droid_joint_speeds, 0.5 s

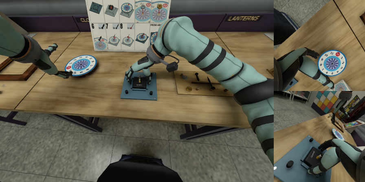R joints 92 38 -46 96 123 -93 14, 514 35 27, -12 0 -99, 1 100 0, 66, tips 13 0 105, 18 78 105, 4 79 105. L joints 124 105 -83 132 -120 95 37, 526 328 116, 89 15 -42, 42 7 91, 81, tips 13 10 103, 18 -89 104, 3 -90 105. Torso joints 81. Base. Camera 270 10 332, 54 8 -84, 10 -99 -4

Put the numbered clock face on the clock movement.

[0.09, 0.03, 0.02, 0.01, 0.03, -0.03, 0.03, 0.18, 0.000, 0.000, 0.000, 0.000, 0.000, 0.000, 0.000, 0.000, 0.000, 0.00, 0.00, 0.00, 0.00, 0.00, 0.00, 0.00, 0.00, 0.000, 0.000, 0.000, 0.000, 0.000, 0.000, 0.000, 0.000, 0.000, 0.000, 0.000, 0.000, 0.000]
